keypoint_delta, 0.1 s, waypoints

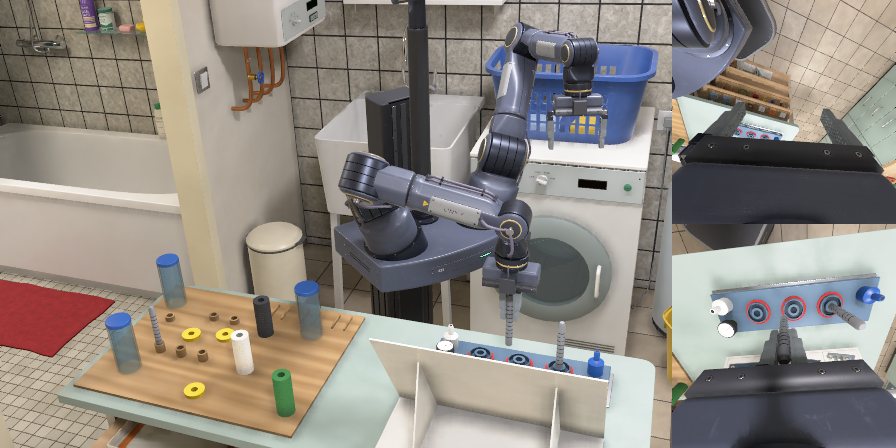R 294 960 1357, 0 100 1, 92 0 -38, 14. L 539 772 1796, -2 98 -20, 99 0 -12, 110. Base. Camera 1125, -4 47 88, 100 8 0

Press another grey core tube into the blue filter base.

R516508497508500498497500502 L500500500500501500500500500 B501499500
